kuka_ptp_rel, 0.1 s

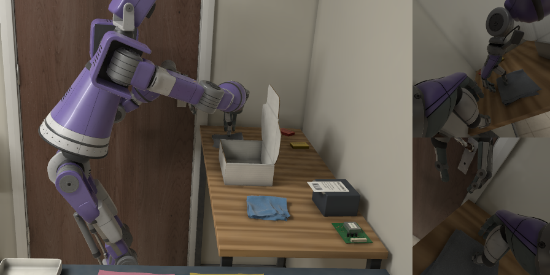R joints 88 -3 -83 51 89 -48 -35, 532 177 37, 1 3 -100, 18 98 3, 41, tips 15 19 124, 21 75 125, 4 74 125, -13 71 122. L joints 17 22 5 140 17 -86 14, 420 236 116, 21 0 -98, -98 0 -21, 42, tips 15 -19 125, 21 -75 126, 4 -75 125, -13 -76 121. Torso joints 475. Base. Camera -145 -1826 748, 26 91 -33, 96 -26 6

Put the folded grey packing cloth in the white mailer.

R: PTP_REL {A1 -0.65, A2 0.09, A3 0.96, A4 -0.32, A5 0.80, A6 0.58, A7 -1.51}
R: GRIP(42.1)
L: GRIP(41.5)
